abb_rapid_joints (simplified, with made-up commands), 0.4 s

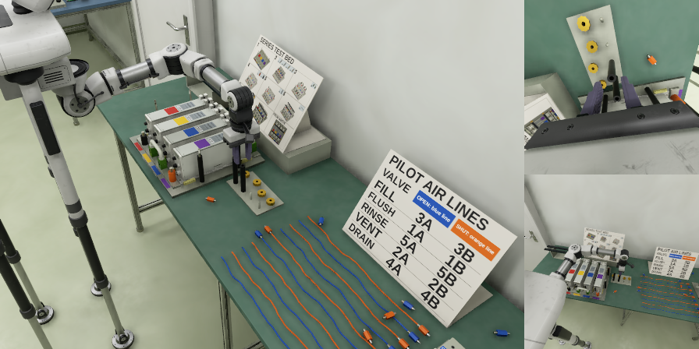R joints 1 101 91 87 79 90 1, 641 -402 151, 0 0 -100, -100 -2 0, 34. Torso joints 670. Base. Camera 53 -1466 1082, 41 65 -64, 85 -53 1
MoveAbsJ [1.3,100.8,90.6,86.6,79.4,89.9,1.0], v10, fine, tool0;
g_MoveTo 33.6;
Set_torso [670.3];
Set_base [0.0,0.0,0.0];

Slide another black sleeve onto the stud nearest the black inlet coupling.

MoveAbsJ [1.5,98.7,93.0,87.6,81.6,87.8,0.7], v80, fine, tool0;
Set_base [0.1,-0.1,0.0];
